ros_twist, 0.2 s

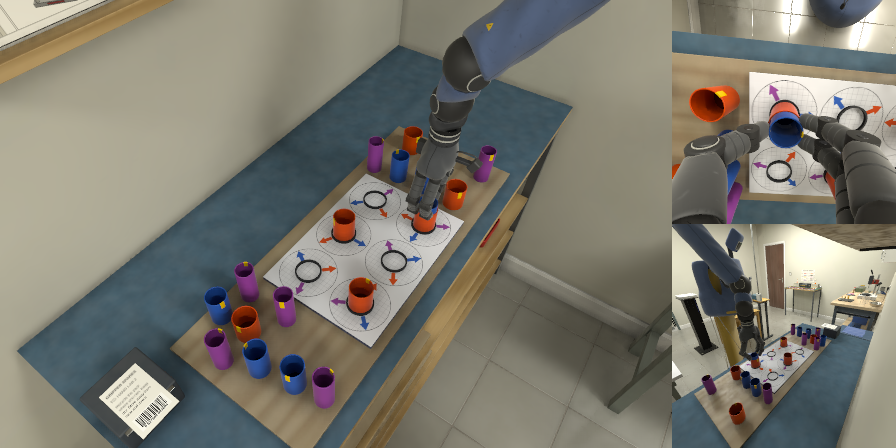R 280 -820 99, 2 1 -100, 67 74 2, 36, tips 0 -29 176, 15 29 178, -15 29 178. Camera 583 -109 887, -9 -65 -76, -99 13 0

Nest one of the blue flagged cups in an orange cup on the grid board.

twist: {linear: {x: -0.001, y: 0.000, z: 0.000}, angular: {x: 0.00, y: 0.00, z: 0.00}}
gripper: {position: 0.039}
thumb: {thumb_x: 0.000, thumb_y: -0.047, thumb_z: 0.011}
index: {index_x: 0.000, index_y: 0.039, index_z: 0.009}
middle: {middle_x: 0.000, middle_y: 0.040, middle_z: 0.008}
